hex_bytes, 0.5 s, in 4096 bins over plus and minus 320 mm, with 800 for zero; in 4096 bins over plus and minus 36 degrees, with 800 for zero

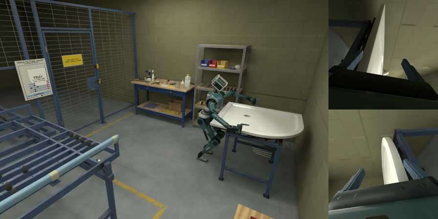R 983 1044 1964, 99 10 0, -10 98 -17, 110. L 1550 1040 2882, 45 9 -89, -11 -98 -16, 110. Base. Camera 1141, 0 37 93, 100 0 0

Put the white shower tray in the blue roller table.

7CC92B8357FB81B8020007CC6D0832800800800000800800800
